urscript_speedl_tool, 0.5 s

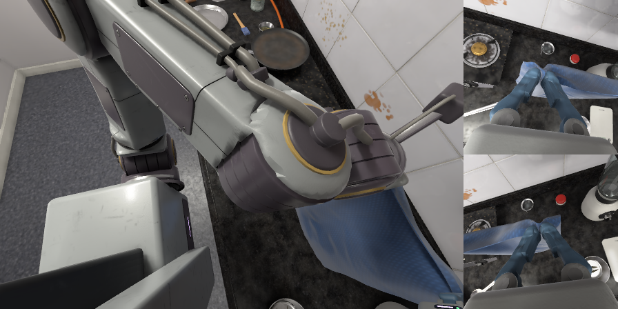R 269 259 -96, 74 65 18, 23 0 -97, 1. L 225 258 86, 74 65 18, 23 0 -97, 2. Base. Camera 739, 0 93 36, 100 0 0

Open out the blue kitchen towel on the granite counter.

speedl(in_tool([0.045, -0.006, 0.054, 0.01, 0.08, 0.00]), a=5) # right
rq_move(255) # right
speedl(in_tool([0.044, -0.006, 0.054, 0.01, 0.08, 0.00]), a=5) # left
rq_move(255) # left
set_base([0.000, 0.000, 0.000])
